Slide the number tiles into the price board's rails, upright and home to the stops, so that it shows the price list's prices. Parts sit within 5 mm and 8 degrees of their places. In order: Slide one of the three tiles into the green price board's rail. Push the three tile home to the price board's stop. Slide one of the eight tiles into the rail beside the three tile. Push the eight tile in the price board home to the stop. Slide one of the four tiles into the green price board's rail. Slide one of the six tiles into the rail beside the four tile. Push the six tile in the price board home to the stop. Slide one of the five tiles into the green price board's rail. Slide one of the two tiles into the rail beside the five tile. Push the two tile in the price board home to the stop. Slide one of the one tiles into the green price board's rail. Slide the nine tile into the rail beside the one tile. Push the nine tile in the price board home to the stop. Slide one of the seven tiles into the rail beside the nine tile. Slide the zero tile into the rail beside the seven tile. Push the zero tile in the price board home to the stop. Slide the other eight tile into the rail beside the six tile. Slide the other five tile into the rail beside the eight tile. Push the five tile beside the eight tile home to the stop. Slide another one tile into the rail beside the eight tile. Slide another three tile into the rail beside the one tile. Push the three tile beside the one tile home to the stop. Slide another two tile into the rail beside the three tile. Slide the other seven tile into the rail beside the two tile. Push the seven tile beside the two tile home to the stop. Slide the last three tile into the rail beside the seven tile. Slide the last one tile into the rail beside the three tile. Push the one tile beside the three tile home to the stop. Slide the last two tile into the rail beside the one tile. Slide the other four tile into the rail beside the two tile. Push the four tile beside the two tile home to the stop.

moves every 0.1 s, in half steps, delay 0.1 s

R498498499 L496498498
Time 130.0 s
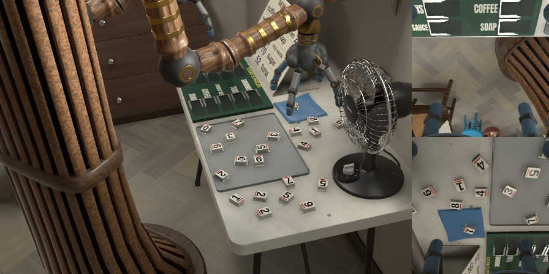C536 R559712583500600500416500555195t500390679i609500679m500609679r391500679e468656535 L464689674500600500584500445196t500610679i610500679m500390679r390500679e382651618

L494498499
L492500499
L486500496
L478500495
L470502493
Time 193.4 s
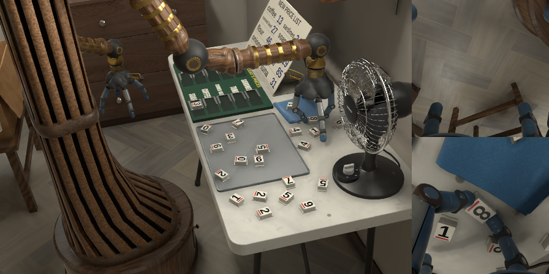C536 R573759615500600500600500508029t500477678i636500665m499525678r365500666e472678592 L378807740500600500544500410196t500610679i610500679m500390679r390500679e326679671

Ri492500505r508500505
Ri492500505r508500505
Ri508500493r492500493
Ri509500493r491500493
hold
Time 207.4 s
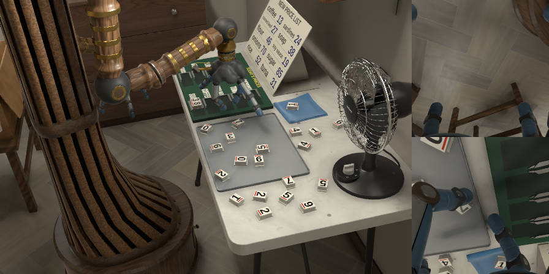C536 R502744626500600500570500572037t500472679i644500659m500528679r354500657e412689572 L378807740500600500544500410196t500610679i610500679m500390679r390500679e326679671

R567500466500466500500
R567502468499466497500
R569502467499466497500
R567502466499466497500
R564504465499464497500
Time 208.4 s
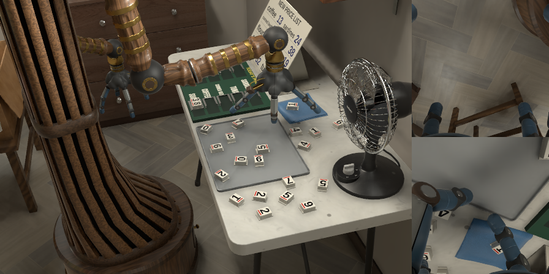C536 R542747606499600501505499600037t500472679i644500659m500528679r354500657e441688585 L378807740500600500544500410196t500610679i610500679m500390679r390500679e326679671

R563516471499468497500
R553518473499474497500
R541516481499478497500
R525514489499486497500
R511512494499494497500
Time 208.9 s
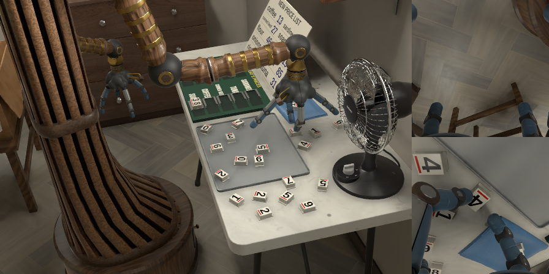C536 R555752600499600500481500598037t500472679i644500659m500528679r354500657e452686588 L378807740500600500544500410196t500610679i610500679m500390679r390500679e326679671

R503506497
hold
R498500499
hold
R498500499
R498504499
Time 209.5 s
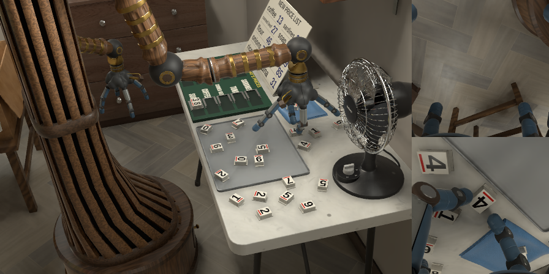C536 R556754600500600500481500598037t500472679i644500659m500528679r354500657e452686588 L378807740500600500544500410196t500610679i610500679m500390679r390500679e326679671

R497508501501500498500
R496510500
R496510498501500498500
R496512498502500496500
R496512498
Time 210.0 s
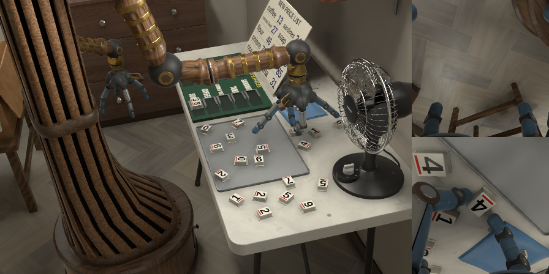C536 R555756600501600500481500598037t500472679i644500659m500528679r354500657e451686587 L378807740500600500544500410196t500610679i610500679m500390679r390500679e326679671

R496512498501500498500
R498510499
R498504499501500498500
hold
hold
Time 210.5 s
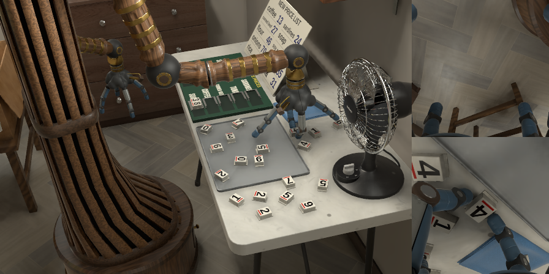C536 R555759600503600501481500598036t500472679i644500659m500528679r354500657e450686587 L378807740500600500544500410196t500610679i610500679m500390679r390500679e326679671

hold
Rt500503500m500498500
Rt500505500m500495500
Rt500505500
Rm500495500
Rt500507497i501500499m500490495r503500502
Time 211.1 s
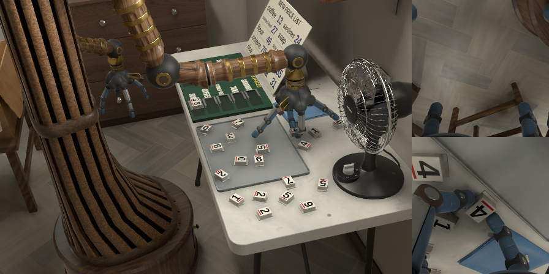C536 R555759600503600501481500598029t500477679i644500659m500525679r354500657e450686587 L378807740500600500544500410196t500610679i610500679m500390679r390500679e326679671

Rt500514493i496500503m500480490r507500506
Rt500512494i492500506m500483491r508500506
R498492499i491500507m500486493r508500506
R498482499t500509495i494500504m500487493r508500506
R500476500i498500502m500488494r508500505
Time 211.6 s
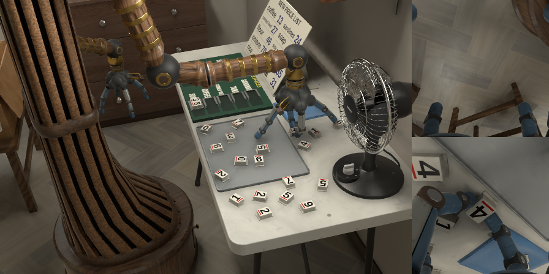C536 R555758600503600501481500598023t500479678i631500669m500521678r363500664e449686587 L378807740500600500544500410196t500610679i610500679m500390679r390500679e326679671

R497474503t500508496m500489495r508500505
R484470512i501500499r508500505
R467470525m500490495r508500505
R451474542t500507497i498500501r508500504
R436478555500498500500t500506497i496500502m500491495r508500504
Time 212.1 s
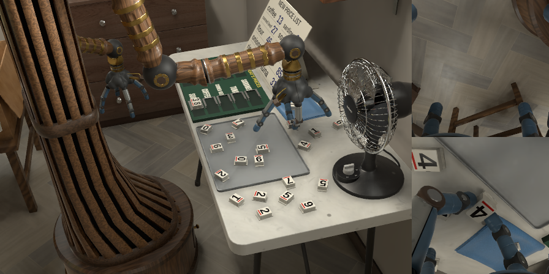C536 R550750604503600501481500598023t500479678i629500671m500522678r375500672e444687586 L378807740500600500544500410196t500610679i610500679m500390679r390500679e326679671

R428484564i495500503m500492496r507500504
R426490568t500506497i495500503m500493496
R427492571t500505497i495500502m500493497r504500502
R431492572i497500501m500492496
R432490575t500506497i498500501m500491496
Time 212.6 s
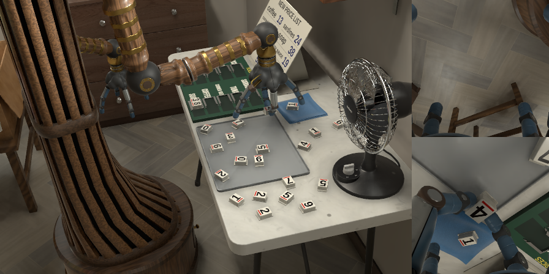C536 R531747623504600501480500598024t500479678i621500675m500522678r384500677e432689582 L378807740500600500544500410196t500610679i610500679m500390679r390500679e326679671

R432490579t500508496i496500502m500489494
R433494582t500509496m500487494
R436496581i497500501
R438496580i498500500m500487494
R438498582i498500500m500488494
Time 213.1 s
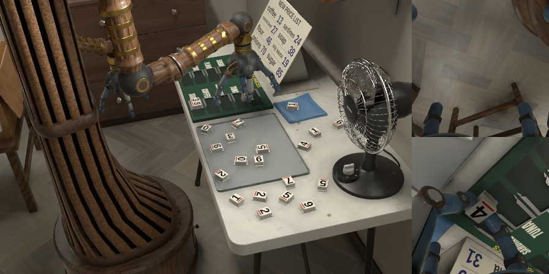C536 R513745645504600501480500598023t500479678i617500677m500522678r385500677e428689583 L378807740500600500544500410196t500610679i610500679m500390679r390500679e326679671

R440498585t500507496m500490495
R446498588502498501500t500505497m500492496
R450500589t500504498m500494497
R452502588i501500500r499500500
R455504587t500505498m500493497
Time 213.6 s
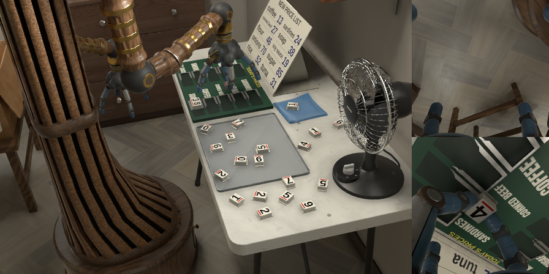C536 R499745667504600500480500598023t500479678i615500677m500522678r385500677e431689587 L378807740500600500544500410196t500610679i610500679m500390679r390500679e326679671

R457508588502498501500t500506497
R462510586
R468512582
R475516566502500501500
R483520547t500504498i502500499m500494497r498500499
